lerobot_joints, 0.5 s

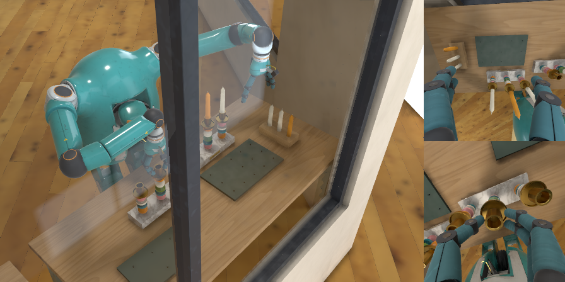R joints 87 44 -62 117 91 -98 -166, 362 -62 205, 0 -1 -100, -23 -97 1, 34, tips 0 -26 146, 12 25 146, -12 25 147. L joints 94 81 -52 89 -76 115 -55, 445 367 394, 0 0 -100, 0 -100 0, 126, tips 0 75 145, 12 -74 147, -12 -74 147. Torso joints 479. Base. Camera 1395 -740 1432, -55 50 -67, 67 74 1
{"right_j1.pos": 87.1, "right_j2.pos": 44.2, "right_j3.pos": -61.8, "right_j4.pos": 116.9, "right_j5.pos": 90.8, "right_j6.pos": -98.3, "right_j7.pos": -166.3, "right_grip.pos": 27, "right_thumb_x.pos": 0.0, "right_thumb_y.pos": -26.3, "right_thumb_z.pos": 145.9, "right_index_x.pos": 11.5, "right_index_y.pos": 25.0, "right_index_z.pos": 146.4, "right_middle_x.pos": -11.5, "right_middle_y.pos": 24.9, "right_middle_z.pos": 146.9, "left_j1.pos": 93.9, "left_j2.pos": 81.0, "left_j3.pos": -51.8, "left_j4.pos": 88.9, "left_j5.pos": -76.3, "left_j6.pos": 115.1, "left_j7.pos": -55.5, "left_grip.pos": 100, "left_thumb_x.pos": 0.0, "left_thumb_y.pos": 75.1, "left_thumb_z.pos": 145.4, "left_index_x.pos": 11.5, "left_index_y.pos": -74.1, "left_index_z.pos": 146.5, "left_middle_x.pos": -11.5, "left_middle_y.pos": -74.1, "left_middle_z.pos": 146.5, "t1.pos": 479.1, "forward.pos": 0.0, "left.pos": 0.0, "turn_left.pos": 0.0}

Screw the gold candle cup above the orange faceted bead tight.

{"right_j1.pos": 87.1, "right_j2.pos": 44.2, "right_j3.pos": -61.7, "right_j4.pos": 116.9, "right_j5.pos": 90.8, "right_j6.pos": -98.4, "right_j7.pos": -166.2, "right_grip.pos": 7, "right_thumb_x.pos": 0.0, "right_thumb_y.pos": -21.9, "right_thumb_z.pos": 146.1, "right_index_x.pos": 11.5, "right_index_y.pos": 14.0, "right_index_z.pos": 146.2, "right_middle_x.pos": -11.5, "right_middle_y.pos": 13.6, "right_middle_z.pos": 146.4, "left_j1.pos": 93.9, "left_j2.pos": 81.0, "left_j3.pos": -51.8, "left_j4.pos": 88.9, "left_j5.pos": -76.3, "left_j6.pos": 115.1, "left_j7.pos": -55.5, "left_grip.pos": 100, "left_thumb_x.pos": 0.0, "left_thumb_y.pos": 75.1, "left_thumb_z.pos": 145.4, "left_index_x.pos": 11.5, "left_index_y.pos": -74.1, "left_index_z.pos": 146.5, "left_middle_x.pos": -11.5, "left_middle_y.pos": -74.1, "left_middle_z.pos": 146.5, "t1.pos": 479.1, "forward.pos": 0.0, "left.pos": -0.2, "turn_left.pos": 0.0}
